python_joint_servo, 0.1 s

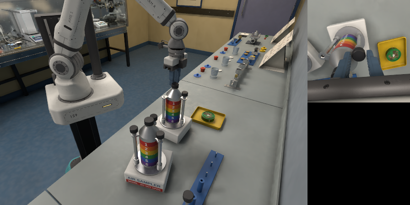R joints -56 21 111 0 49 -143, 329 395 248, 0 0 -100, -32 95 0, 30. Torso joints 556. Base. Camera 895 -47 613, -72 42 -56, 51 86 0
arm.servo_j([-0.973, 0.359, 1.933, 0.000, 0.855, -2.497])
arm.gripper.move(0.030)
torso.move(0.556)
base.move(0.000, 0.000, 0.000)

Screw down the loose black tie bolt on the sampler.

arm.servo_j([-0.971, 0.369, 1.942, 0.007, 0.832, -2.884])
